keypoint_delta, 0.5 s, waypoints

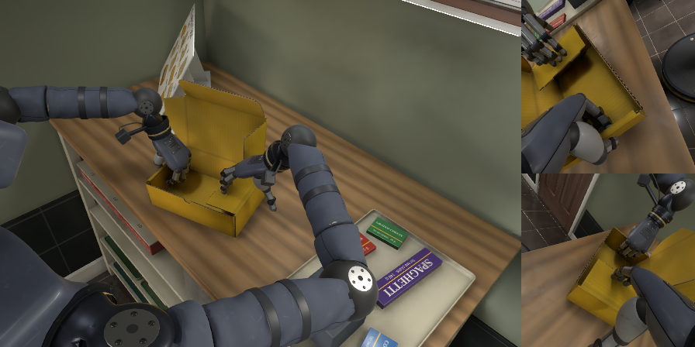R -8 689 695, 1 100 0, -89 1 45, 96, tips 15 -16 120, 21 112 118, 4 117 117, -13 115 117, -28 112 96. L -228 737 811, -27 95 16, -84 -32 44, 5, tips 16 -33 123, 19 -53 124, 4 -53 123, -12 -53 121, -27 -54 109. Base. Camera 1653, 2 66 75, 100 -3 0

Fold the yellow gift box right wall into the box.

R469509518490491505548505476t501536505i500477509m500482508r500489505l500491507 L501508501500501497492498501t505465482i500511495m500506498r500501499l500500500
